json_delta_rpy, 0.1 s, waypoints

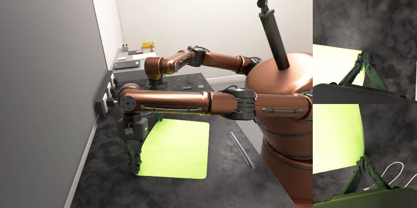R 800 42 22, 0 -1 -100, 95 -32 0, 3. L 911 367 24, 8 24 -97, 95 -32 0, 2. Camera 812 932 580, 0 -88 -48, -99 6 -10

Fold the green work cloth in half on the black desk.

{"right": {"position": {"x": -9.8, "y": 3.5, "z": 34.1}, "rotation": {"roll": -0.1, "pitch": 0.3, "yaw": 0.0}, "grip": 0.00}, "left": {"position": {"x": -10.4, "y": 2.9, "z": 33.3}, "rotation": {"roll": -0.1, "pitch": -0.1, "yaw": 0.0}, "grip": 0.00}}
